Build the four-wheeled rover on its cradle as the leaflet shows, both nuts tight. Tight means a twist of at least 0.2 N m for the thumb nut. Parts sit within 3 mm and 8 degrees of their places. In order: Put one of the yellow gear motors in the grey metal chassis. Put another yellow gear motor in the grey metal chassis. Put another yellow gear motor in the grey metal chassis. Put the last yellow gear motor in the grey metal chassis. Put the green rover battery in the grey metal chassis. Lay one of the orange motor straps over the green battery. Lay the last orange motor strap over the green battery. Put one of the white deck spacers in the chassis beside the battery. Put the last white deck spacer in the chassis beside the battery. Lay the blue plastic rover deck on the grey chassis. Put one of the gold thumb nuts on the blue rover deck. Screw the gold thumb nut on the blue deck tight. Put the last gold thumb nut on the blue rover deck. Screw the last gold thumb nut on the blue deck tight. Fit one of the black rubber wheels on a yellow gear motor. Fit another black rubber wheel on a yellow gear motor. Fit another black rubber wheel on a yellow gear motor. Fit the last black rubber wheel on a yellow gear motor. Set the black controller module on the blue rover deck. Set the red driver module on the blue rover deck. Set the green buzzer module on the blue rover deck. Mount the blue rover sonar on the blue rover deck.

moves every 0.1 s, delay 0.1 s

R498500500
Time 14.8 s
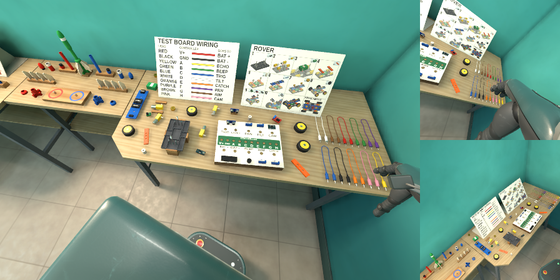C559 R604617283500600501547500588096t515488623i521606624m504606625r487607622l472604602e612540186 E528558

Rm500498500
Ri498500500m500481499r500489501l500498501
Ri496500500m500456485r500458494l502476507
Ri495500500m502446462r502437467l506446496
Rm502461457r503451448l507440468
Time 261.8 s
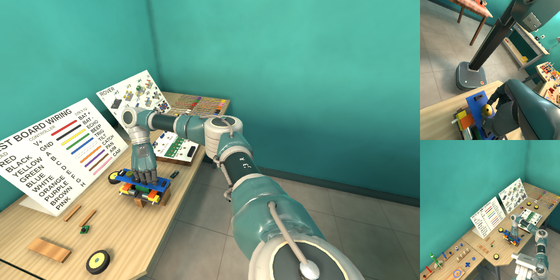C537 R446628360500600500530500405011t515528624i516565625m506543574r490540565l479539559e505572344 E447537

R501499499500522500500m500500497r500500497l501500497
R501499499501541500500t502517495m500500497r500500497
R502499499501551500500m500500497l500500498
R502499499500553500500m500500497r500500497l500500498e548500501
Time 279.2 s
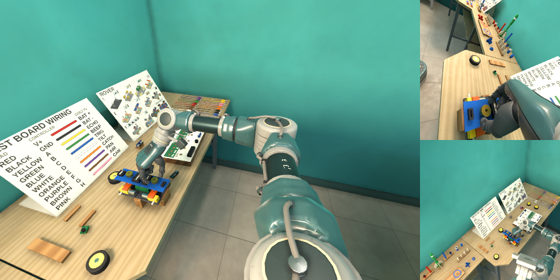C537 R446627360500600500424500434019t515523624i515571626m506543574r490540566l478539559e535572344 E447537

R500499498500441500500
R501498498500441499500
R501500498500446498500e450495496
R501502499501467498500
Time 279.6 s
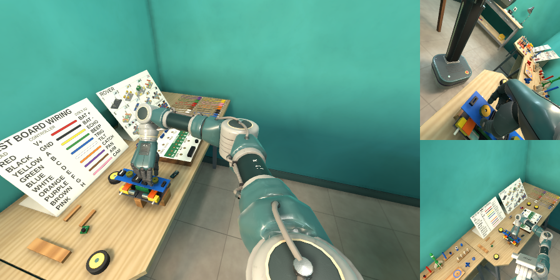C537 R446627360499600500501500400019t515523624i515571626m506543574r490540566l478539559e512574345 E447537

R501504500501488499500
hold
hold
hold
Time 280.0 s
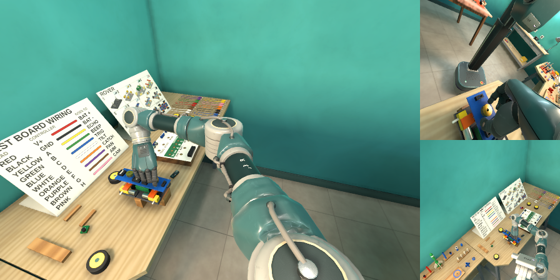C537 R447628360500600500530500405019t515523624i515571626m506543574r490540566l478539559e505573344 E447537

Rt500501500i500499500
Rt500505500i500494500
R500500498
Rt500505500i500494500
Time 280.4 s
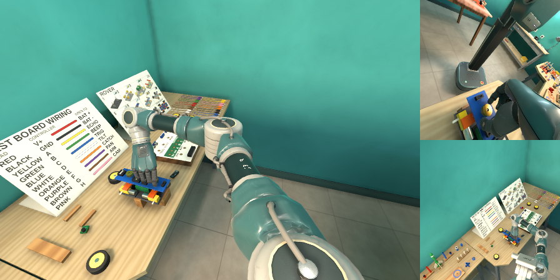C537 R447628360500600500530500405017t515525624i515569626m506543574r490540566l478539559e505573344 E447537

Rt500504500i500498500
Rt500501500i500497499
R500499498501503500500t501507498i501490497m500500499r500500499l501500499
R500499498501522500500t501515496i502483495m500500497r500500497l501500497
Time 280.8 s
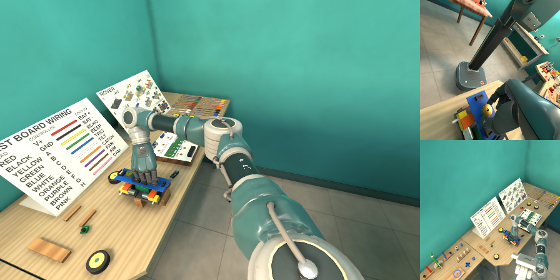C537 R446628360500600500530500405012t515528625i515566626m506543574r490540566l478539559e505573344 E447537

R501499499500542500500t502520493i503479493
R502499500500551500500i503481494m500500497r500500497l501500497
R502499499501553500500t503520493m500500497r500500497e551500500
R501499498501554501500t504520494m500500497l500500498
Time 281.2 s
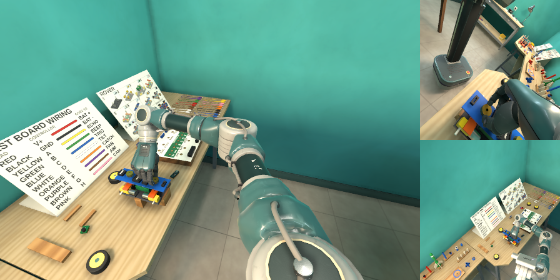C537 R446628360501600500481501402009t513530624i515564625m506544571r490540563l479539556e517575345 E447537

R501500498500554501500i503481493m500500497r500500497l500500498
R502500498500554501500
R502499498501552501500t506520494m500500497r500501497l500501498e542487492
R502499498501548501500
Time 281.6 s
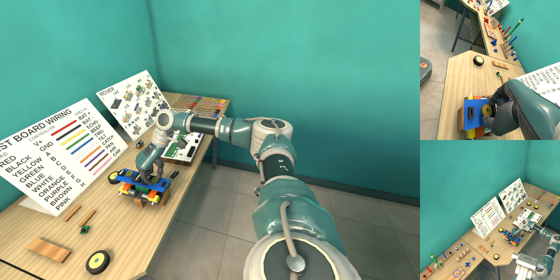C537 R446628360501600500417501445009t512529624i515563625m506544567r490540559l479540554e538573343 E447537

R501500498500543501500m500500497l500501498
R501500497500540501500
R501500497500538500500m500501498r500501499l500501499
R501500497500538499500
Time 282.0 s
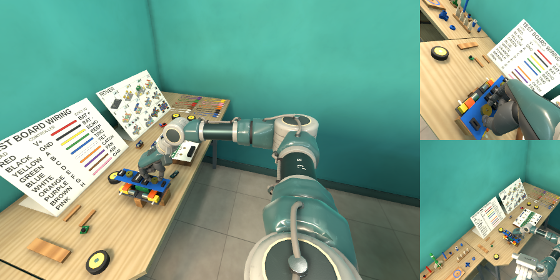C537 R446628360500600500400500507009t513530624i515564625m506544564r490541557l478541552e549568340 E447537

R500500496501540499500
R500500496501542500500r499502499
R500500497501545500500
R499500497501549500500
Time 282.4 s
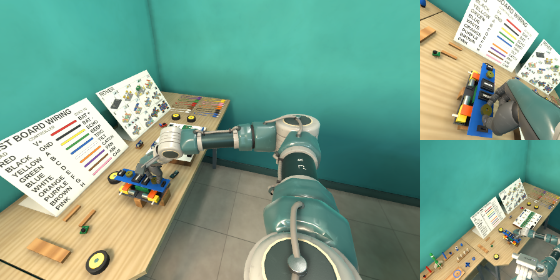C537 R447628360500600500420500561009t513530624i515564625m506545563r490542556l478542551e549569340 E447537

R499500497501552500500
R499500497501553499500
R498499498501553499500e450514506
R498499498501553499500
